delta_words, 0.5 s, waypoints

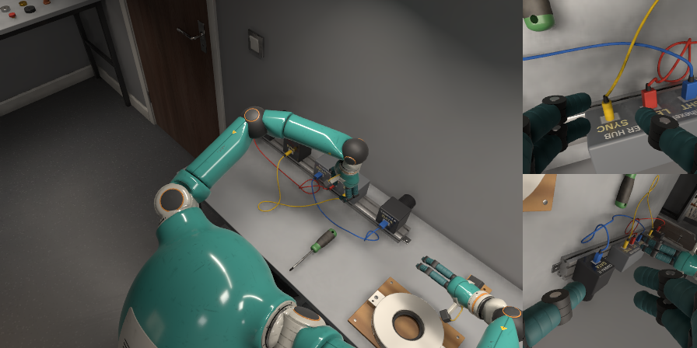R 437 980 536, -39 46 80, -65 -75 12, 40, tips 0 -29 145, 12 28 147, -12 28 147. L 254 1031 849, 1 97 24, -49 -20 85, 36, tips 0 30 146, 12 -23 146, -12 -24 146. Base. Camera 1165, 0 75 66, 100 0 0

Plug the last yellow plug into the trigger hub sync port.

R right 0 close 1t500500500i500500500m500500500 L left 64 up 68 near 30 tipaway 9 cw 19 tipright 4 open 3t500500500i500497501m500496501 B500500500
